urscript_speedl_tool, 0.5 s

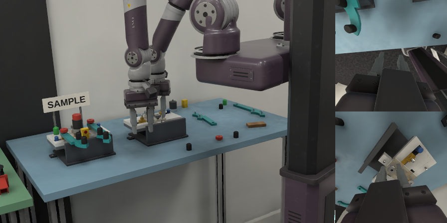R -56 439 1523, 0 100 0, -99 0 12, 30. L -97 408 1262, -1 100 0, 97 1 24, 39. Base. Camera 527, -1 27 96, 100 5 0

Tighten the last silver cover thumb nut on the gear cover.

speedl(in_tool([0.001, 0.000, -0.002, 0.00, -0.01, -2.07]), a=5) # right
rq_move(172) # right
speedl(in_tool([0.000, 0.000, 0.000, 0.00, 0.00, 0.00]), a=5) # left
rq_move(148) # left
set_base([0.000, 0.000, 0.000])
